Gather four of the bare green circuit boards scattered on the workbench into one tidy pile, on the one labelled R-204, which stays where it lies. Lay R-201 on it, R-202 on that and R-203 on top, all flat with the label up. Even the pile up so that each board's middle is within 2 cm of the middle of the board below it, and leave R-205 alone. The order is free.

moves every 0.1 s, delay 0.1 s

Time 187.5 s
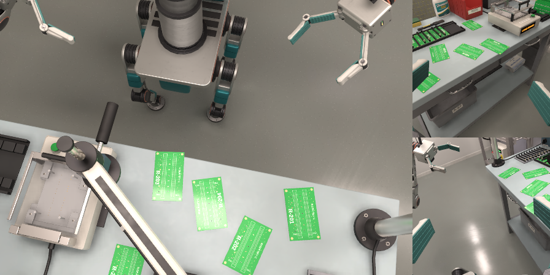C572 R439676383587531462458507409144e343729420 L561689360431539439443523579144e617736442

hold
L498502494502499501500
L496504485505498503488
L492508471509496505500
L488512457513494507491
L484517447517492507500
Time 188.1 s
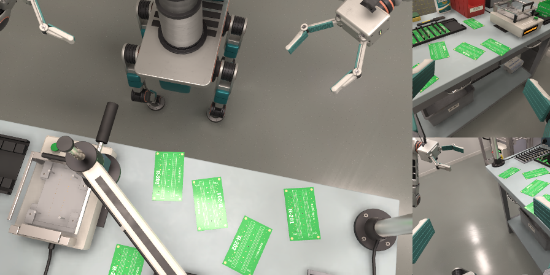C572 R439676383587531462458507409144e343729420 L559691354431541440440515579128e618735440

L482520441519491506491
L481522441519489504500
L480524442519487502492
L482525446518486499500e515450462
L485525449516485497500e514441464
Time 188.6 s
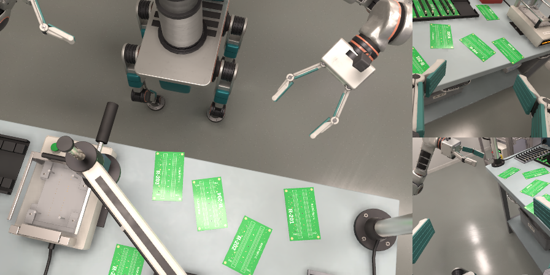C572 R439676383587531462458507410144e343729420 L551700330436553444430490570105e625720426

L490522457513486497493e513431472
L495518467510488497500e512433483
L501514477507490498500e505460488
L502511482505491498500e494497481
L501510482504492498500e488519476
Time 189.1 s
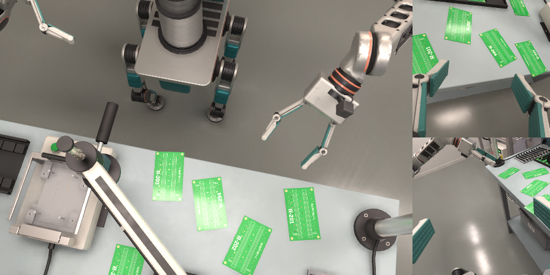C572 R439675383587531462458507409144e343729420 L548708314449566445418482554098e630693414

L499511481505492497492e485521471
L502515474506489495500e482517466
L507519468508485493500
L513521464508481492500
L518521464507479491500
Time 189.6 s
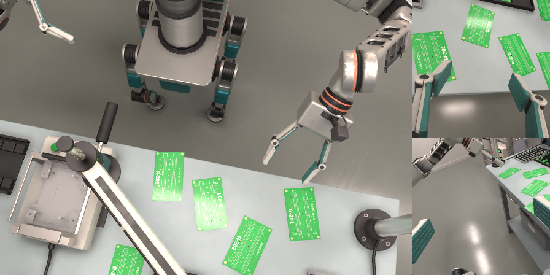C572 R439676383587531462458507410144e343729420 L549715304462574444409483539090e624701401

L523518467505479490500
L528517469504479490500
L531515470503479490500
L531514474503480491500
L526510480502484493500e491493486
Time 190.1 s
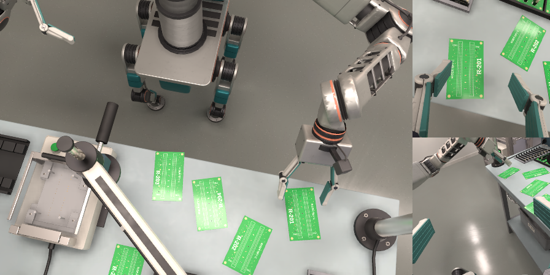C572 R439676383587531462458507410144e343729420 L561723288493582443400495505090e614702387

L520506486501489495500e496491492
L512503493500494497500e499492496
hold
hold
L500500500
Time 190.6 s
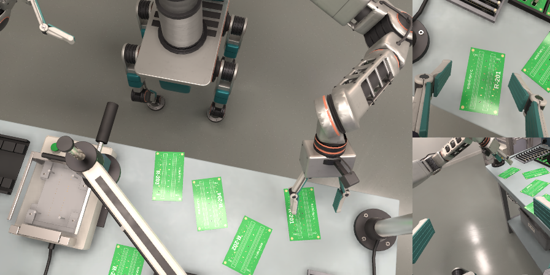C572 R439676383587531462458507409144e343729420 L566725285503583444400500495090e613700384

hold
L499502499
L497510498e500500500
L495520496500499500500e499501500
L492531495e497506499
L491537494500499500500
L492535496500499500500
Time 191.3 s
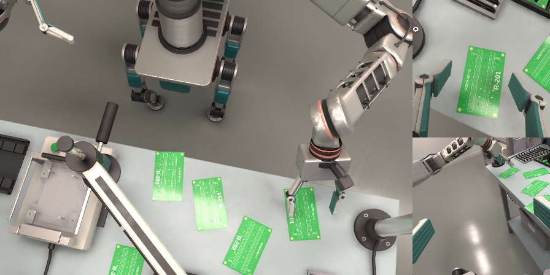C572 R439675383587531462458507409144e343729420 L565730284503582443400500494090e613700384

L496527497
L498516499
hold
L500503500
L500501500
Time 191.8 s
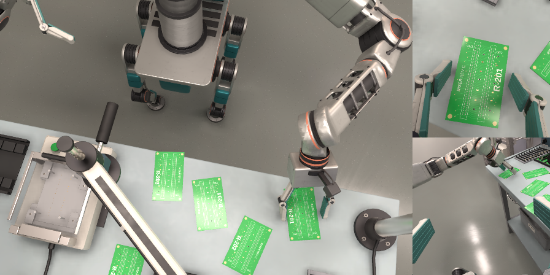C572 R439675383587531462458507409144e343729420 L563741282504582443400500493090e611705384

L500501501500500500485
hold
hold
L500501500
hold
L500500499500500500497
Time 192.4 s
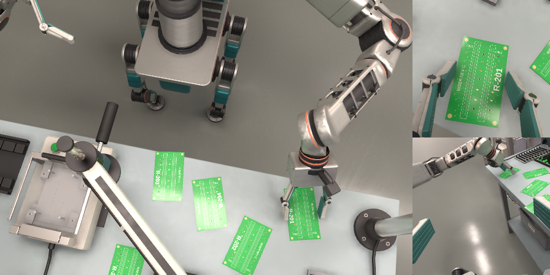C572 R439675383587531462458507409144e343729420 L563740283504582443400500493077e611705384

L500496499
L500492499
L500488500
L500487500
L500488500
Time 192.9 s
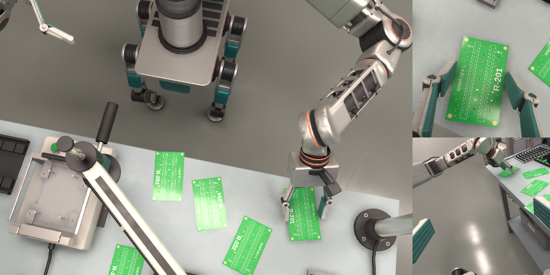C572 R439676383587531462458507409144e343729420 L563738282504582443400500493077e611704384

L500491500
L500494500
hold
hold
hold
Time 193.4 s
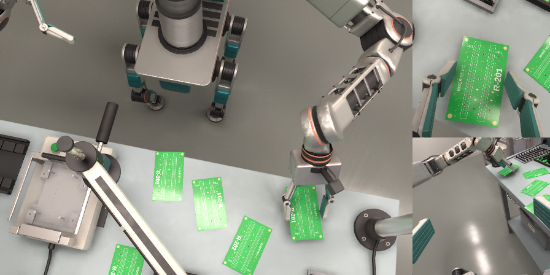C572 R439675383587531462458507409144e343729420 L563735283504582443400500493077e611702383

L488496501e497493494
L475492502500499500500e492489487
L456488504e485483478
L444489505500498500500e478479472
L436492506500498500500e473474468
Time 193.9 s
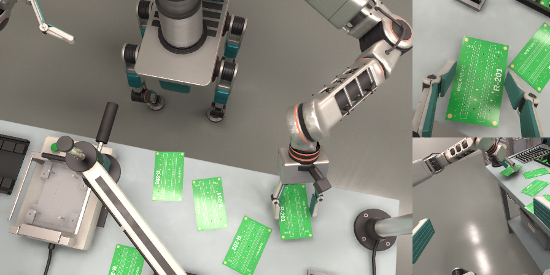C572 R439676383587531462458507409144e343729420 L553732283504582443400500492077e609699380

L432497507501498500500e467473466
L432500507501498500500e463473466
L431502507501498500500e459472467
L432502507500498500500e456469469
L433504507500498500500e452468471
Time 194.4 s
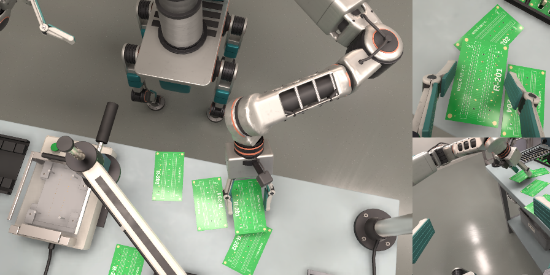C572 R439676383587531462458507409144e343729420 L524732286507583444401500489076e595688366

L442511506500498500500e456473477
L455519505e463482483
L473522503500499501500e477491490
L487520502e488497495
L496512500
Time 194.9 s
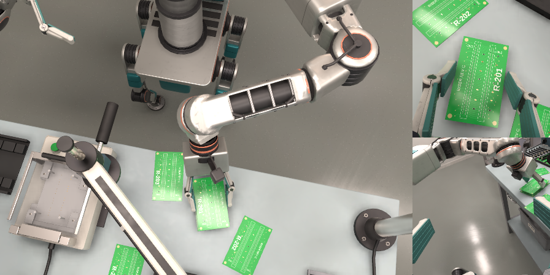C572 R439676383587531462458507409144e343729420 L504738289508582444401501486076e577678356

hold
hold
hold
L500500500
L500500500500500500514
hold
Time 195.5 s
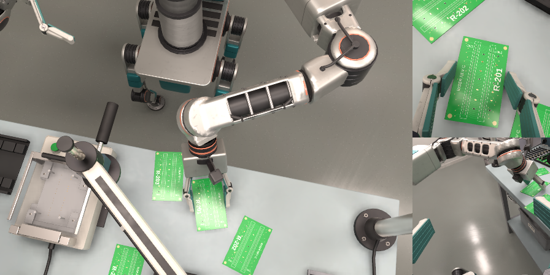C572 R439676383587531462458507409144e343729420 L503740288508582444401500486076e576678356

hold
hold
L500498500
L500490500500501500500
L502480498500502500500
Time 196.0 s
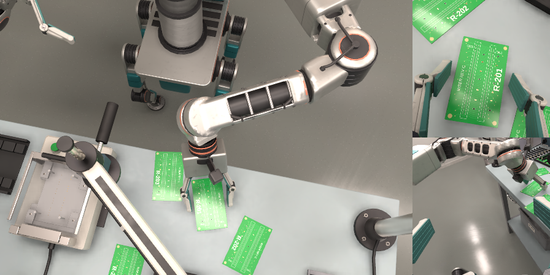C572 R439676383587531462458507409144e343729420 L503740288508582444401500486091e576678356

L511473489500507500500
L522472480500514500500
L531479472499519500500
L535488469499522500500
L535496467499523501500
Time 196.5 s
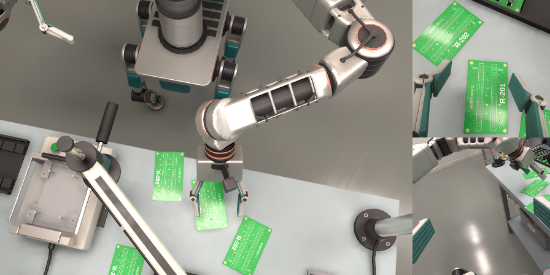C572 R439675383587531462458507409144e343729420 L510730282498582443400500503091e584675359

L535501466499524501500
L535504467499523501500
L533506470498522500500
L527506476498518500500
L520505482499513500500
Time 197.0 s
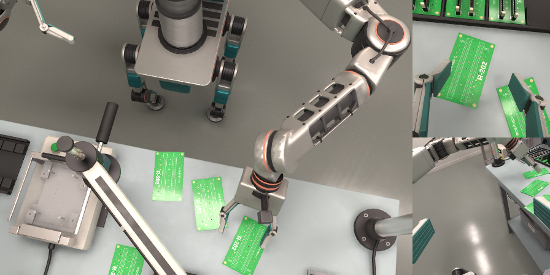C572 R439675383587531462458507409144e343729420 L525731268479582446407500536091e595680365

L511503490499507501500
hold
hold
hold
L498509497
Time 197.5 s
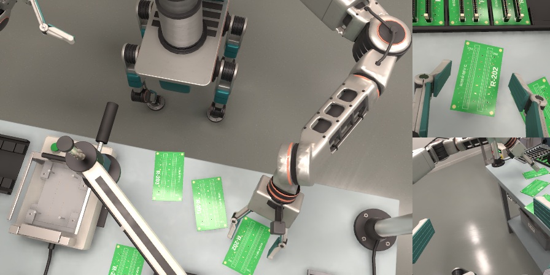C572 R439675383587531462458507409144e343729420 L529732264474581448410500544091e596682366

L496518493
L495525493
L496525495
L499517498
L500509499
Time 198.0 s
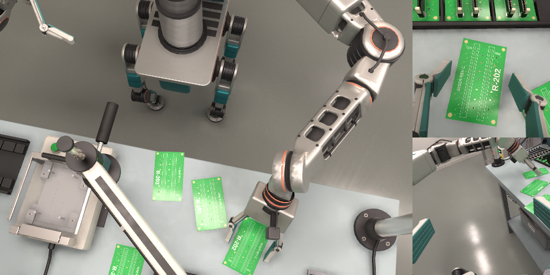C572 R439676383587531462458507409144e343729420 L527739262474581448410500544091e594685365

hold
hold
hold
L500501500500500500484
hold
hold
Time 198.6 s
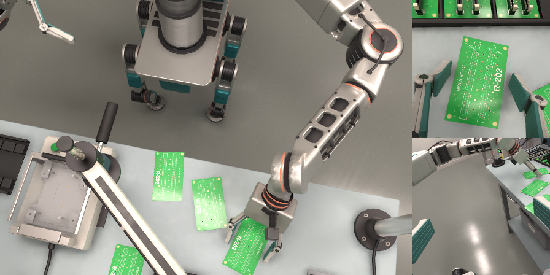C572 R439675383587531462458507409144e343729420 L527741262474581447410500544088e594686365

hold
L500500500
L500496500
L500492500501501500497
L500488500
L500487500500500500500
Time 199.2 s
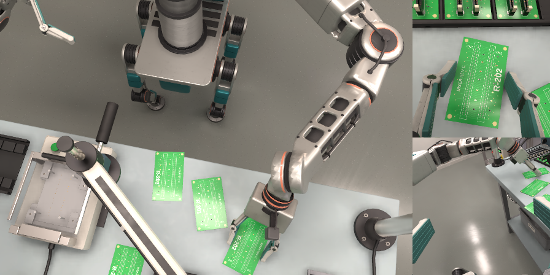C572 R439676383587531462458507409144e343729420 L528739262474581448410500544077e594685365

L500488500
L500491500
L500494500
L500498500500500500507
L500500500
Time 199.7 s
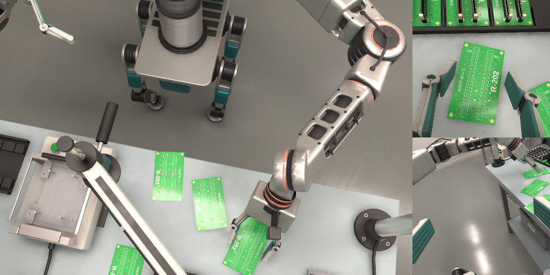C572 R439675383587531462458507409144e343729420 L527735262474581448410500544078e594683365

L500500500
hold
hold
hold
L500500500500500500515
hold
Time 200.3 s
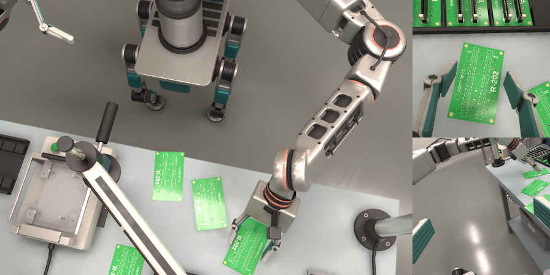C572 R439675383587531462458507409144e343729420 L527735262474581448410500544075e594683365

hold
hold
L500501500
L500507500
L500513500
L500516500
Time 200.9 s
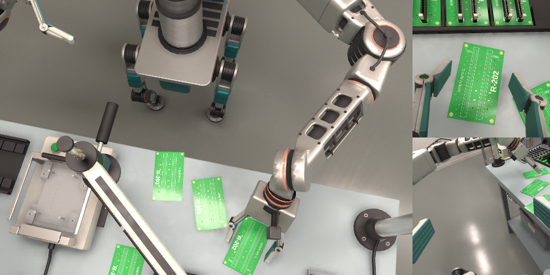C572 R439675383587531462458507409144e343729420 L527737262474581448410500544090e594684365

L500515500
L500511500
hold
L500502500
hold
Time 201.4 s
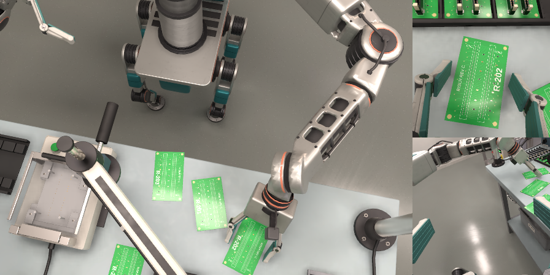C572 R439675383587531462458507409144e343729420 L527741262474581447410500544090e594686365

L500501500500500500485
hold
hold
hold
L500502500501500500497
hold
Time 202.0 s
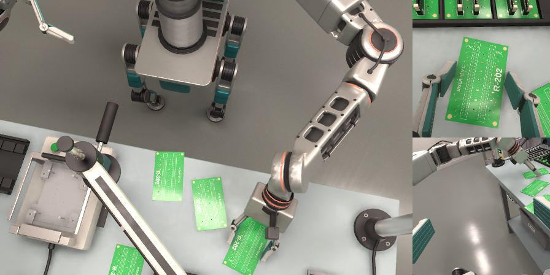C572 R439675383587531462458507409144e343729420 L528740262474581447410500544077e594686365

hold
L500498500
L500494500
L500490500
L500487500
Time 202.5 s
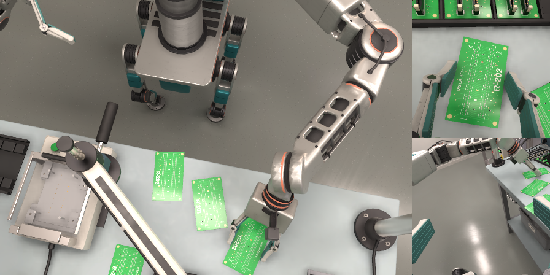C572 R439676383587531462458507409144e343729420 L528740262474581448410500544077e594686365

L500487500
L500489500
L500492500
hold
hold
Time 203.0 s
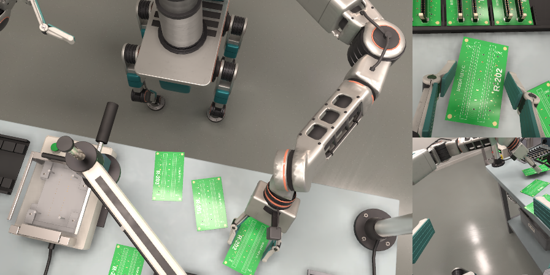C572 R439675383587531462458507409144e343729420 L528735262474581448410500544077e594683365

hold
L494498506500496500500
L487495514500491500500e500491500
L477492524499485500500
L472492530500480500500
L468494534500477500500
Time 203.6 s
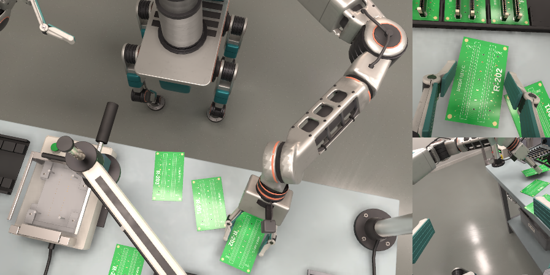C572 R439675383587531462458507409144e343729420 L524733266479581446407500536077e594681365

L467498534500476499500
L467500535500476499500
L468503534500477500500
L471509532501479500500
L474516528501483500500
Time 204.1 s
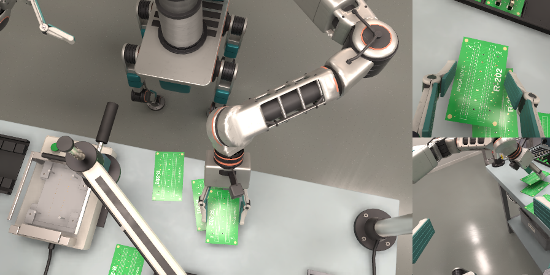C572 R439676383587531462458507409144e343729420 L510732281498581441400500503077e586677360

L482519519501489500500e477499490
L490518510e486500494
L497512503
hold
L500502500
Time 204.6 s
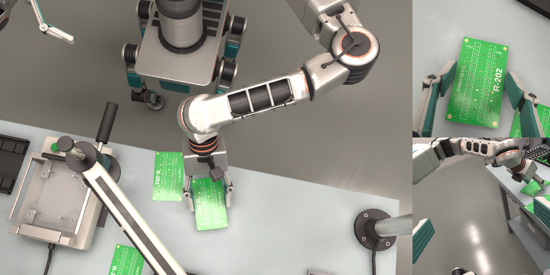C572 R439676383587531462458507409144e343729420 L503739289508581442401500487076e577676356

hold
hold
hold
L500500500500500500514
hold
hold
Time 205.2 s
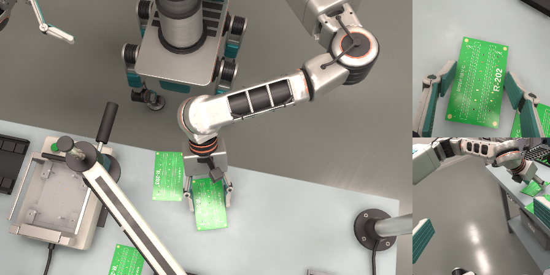C572 R439675383587531462458507409144e343729420 L503739289507581442401500487081e577677356

hold
L500498500
L500490501
L497482502
L486477511500502500500
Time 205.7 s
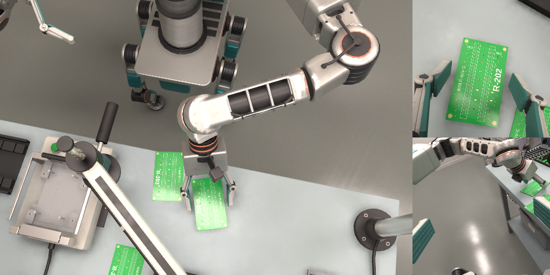C572 R439676383587531462458507409144e343729420 L503738289507581442401500487091e577676356

L472479521501505500500
L459486531502507499500
L452493535502508499500
L450499536502508500500
L453501534502508500500
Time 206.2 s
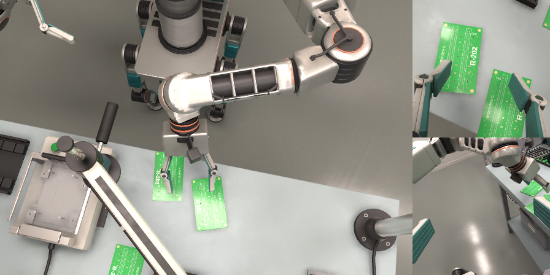C572 R439676383587531462458507409144e343729420 L487731301503582443400500496091e568671354

L462501528501506500500
L473501520501505500500
L485500511
hold
hold
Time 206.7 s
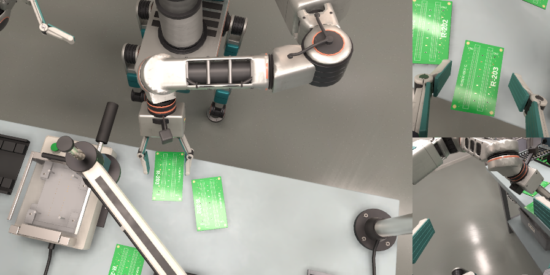C572 R439675383587531462458507409144e343729420 L476731309499583444400500502091e561670352

hold
hold
L501510496
L501519492e499505499
L501526491e498504499
L501525493e497503499
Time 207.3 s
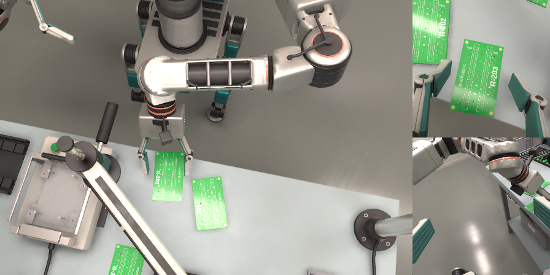C572 R439675383587531462458507409144e343729420 L476734308499583444400500503091e561671352

L500516496
L500509499
hold
hold
hold
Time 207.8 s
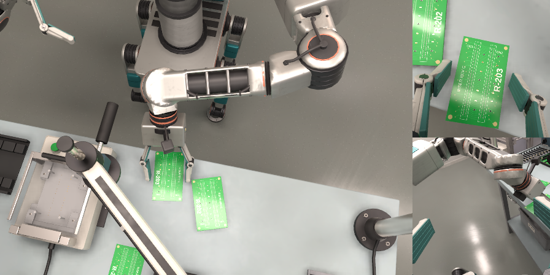C572 R439676383587531462458507409144e343729420 L476741306499583444400500503091e560672352

L500501500500500500484
hold
hold
hold
L500501500
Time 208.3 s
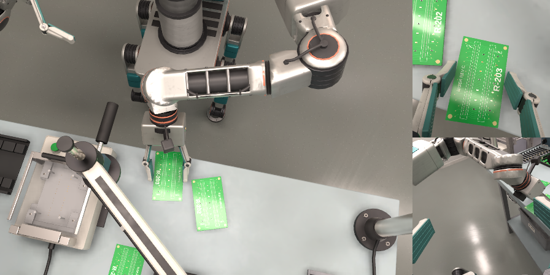C572 R439675383587531462458507409144e343729420 L476740306498583444400500503077e560672352

L500498500500500500497
L500494500
L501490500
L500487499
L500488500
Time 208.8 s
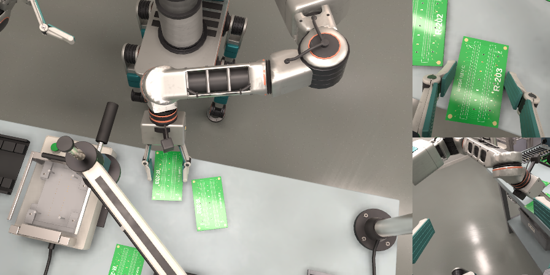C572 R439675383587531462458507409144e343729420 L476738306498583444400500503077e560672352

L500489500
L500492500
hold
hold
hold
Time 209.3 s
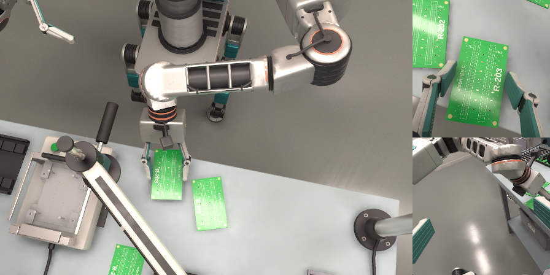C572 R439675383587531462458507409144e343729420 L476735306498583444400500503077e560669352

L509497494500498500500
L519493488500496500500
L533491478500494500500
L542492473501493500500
L549496468500492500500
L550501467500491500500
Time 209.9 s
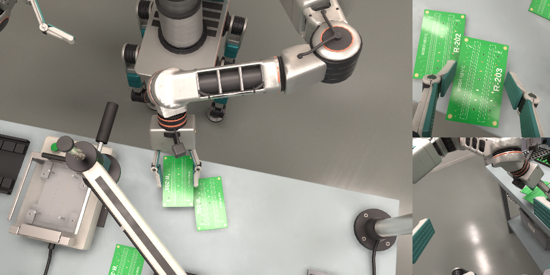C572 R439675383587531462458507409144e343729420 L485732300502583444400500497077e566668353

L544510472500492500500
L535517478500494500500
L521519487
L511517493
L503510498
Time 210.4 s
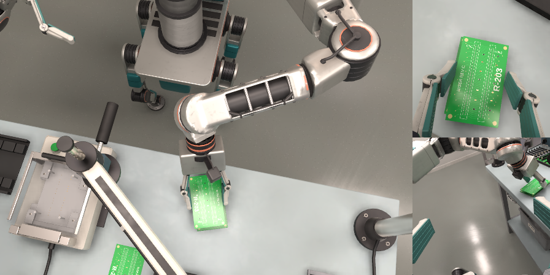C572 R439676383587531462458507409144e343729420 L503737289507583445401500487077e576672356

hold
hold
hold
L500501500500500500514
hold
hold
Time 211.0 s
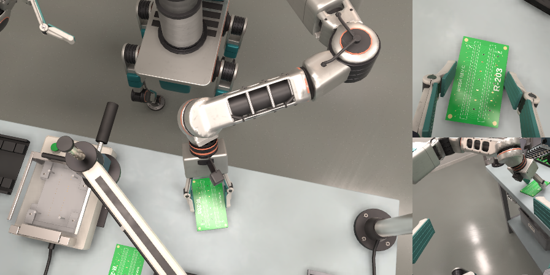C572 R439675383587531462458507409144e343729420 L503739288507583445401500487077e576674356

hold
L500498500
L500491501
L500481503
L503470512
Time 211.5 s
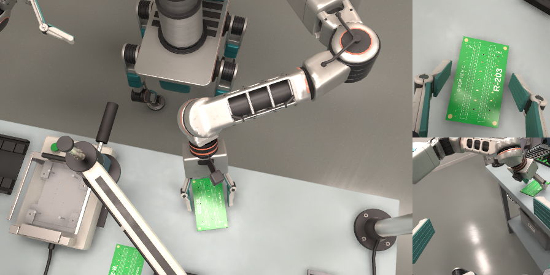C572 R439676383587531462458507409144e343729420 L503739288507583445401500487091e576673356

L506464523500500500510
L511464537
L512468546500499500516
L513472550
L512475547
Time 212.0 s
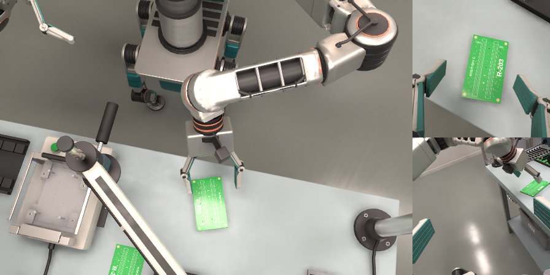C572 R439675383587531462458507409144e343729420 L506725299507583444401499487108e583665360

L510480538
L508486527
L505493515
L502497507
hold
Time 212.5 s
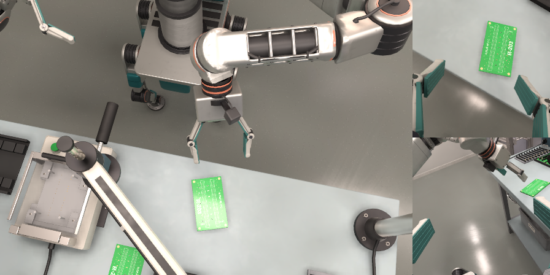C572 R439676383587531462458507409144e343729420 L510717314507583444401499486108e589660365

hold
hold
hold
hold
hold
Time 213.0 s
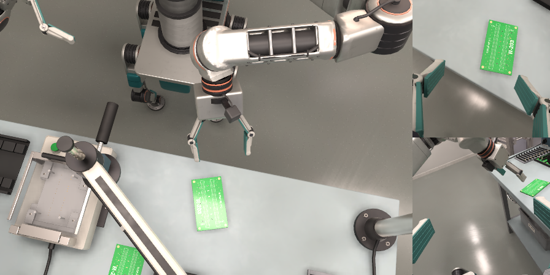C572 R439676383587531462458507409144e343729420 L511716315508583445401500486108e589659365

hold
hold
hold
hold
hold
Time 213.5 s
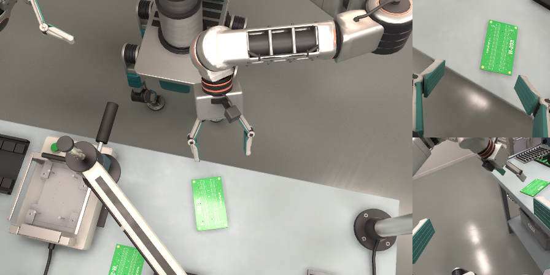C572 R439675383587531462458507409144e343729420 L511716315508583445401500486108e589659365

done
